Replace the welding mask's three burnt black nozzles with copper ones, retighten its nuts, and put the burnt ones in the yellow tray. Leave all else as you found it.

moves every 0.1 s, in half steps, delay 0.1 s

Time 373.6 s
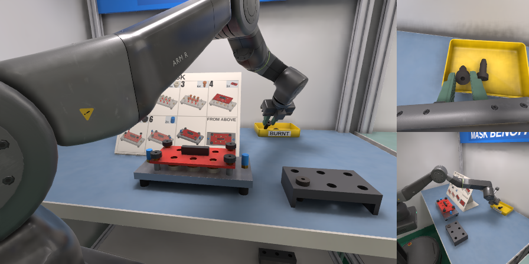C516 R574553460495574567600500508025e516469361

R498512496
hold
hold
hold
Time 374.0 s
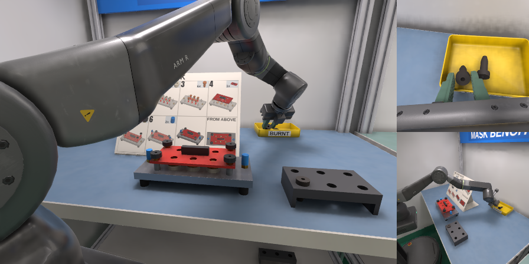C516 R574555459495574567600499508035e516470361

hold
hold
hold
R498482492
R499462483501502503500
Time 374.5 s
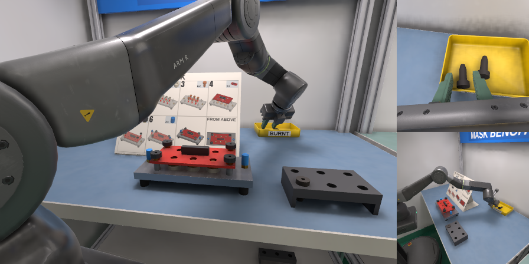C516 R574555459495574567600500508035e516470361

R499430464500504504500
R498410444495506504500
R490416415491506503500
R482440391483506504500
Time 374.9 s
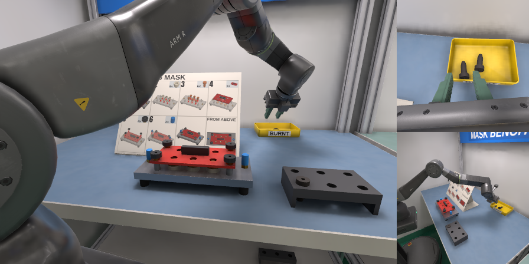C516 R575540450495575566600502505035e515459355

R476470375476506504500
R471492367473506504500
R471506365472506503500
R472506363471506500500
